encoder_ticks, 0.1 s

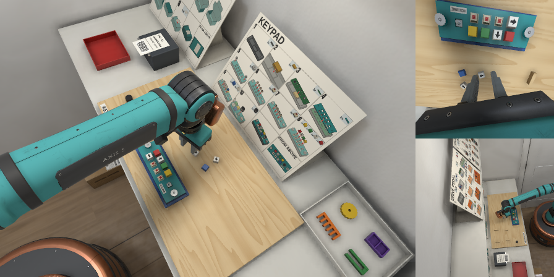R joints -10 7 94 0 79 -9, 719 113 83, 0 0 -100, -31 95 0, 28. Camera 549 -165 721, 31 37 -87, 84 -54 7
1938,2129,3121,2050,2942,1951,28

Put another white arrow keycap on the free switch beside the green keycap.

1947,2148,3117,2046,2919,1900,28
